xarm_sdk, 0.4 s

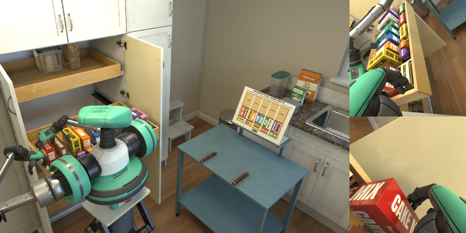R 644 -3 1070, 48 -7 -87, 15 99 1, 62, tips 15 8 124, 23 85 126, 6 85 125, -10 40 65, -22 40 59. L 390 173 1136, 20 4 -98, -18 98 0, 61, tips 15 -9 125, 24 -85 126, 6 -85 125, -10 -40 66, -22 -39 60. Base. Camera -864 635 2153, 53 -68 -50, -77 -63 4
right.set_servo_cartesian([644.5, -3.1, 1069.6, 179.5, 29.1, 171.0])
right.set_gripper_position(545)
right.move_thumb(14.9, 8.4, 124.4)
right.move_index(23.5, 84.9, 125.6)
right.move_middle(6.3, 85.1, 125.2)
right.move_ring(-9.9, 40.2, 65.1)
right.move_little(-21.8, 39.6, 59.0)
left.set_servo_cartesian([390.4, 172.8, 1135.7, 179.9, 12.0, -169.8])
left.set_gripper_position(543)
left.move_thumb(15.1, -8.5, 124.5)
left.move_index(24.1, -84.8, 125.7)
left.move_middle(6.0, -85.0, 125.0)
left.move_ring(-10.0, -40.4, 65.7)
left.move_little(-21.6, -38.6, 60.0)
base.move(0.0, 0.0, 0.0)

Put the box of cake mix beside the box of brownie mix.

right.set_servo_cartesian([639.1, -7.3, 1119.1, 179.6, 28.3, 170.6])
right.move_thumb(14.9, 7.9, 124.4)
right.move_middle(6.4, 84.9, 125.2)
right.move_ring(-9.9, 40.3, 65.3)
right.move_little(-20.8, 38.6, 60.0)
left.set_servo_cartesian([395.3, 177.5, 1146.7, 180.5, 6.5, -160.6])
left.move_thumb(15.1, -8.8, 124.5)
left.move_index(23.6, -84.9, 125.7)
left.move_ring(-10.1, -40.5, 65.2)
left.move_little(-21.3, -38.6, 60.1)
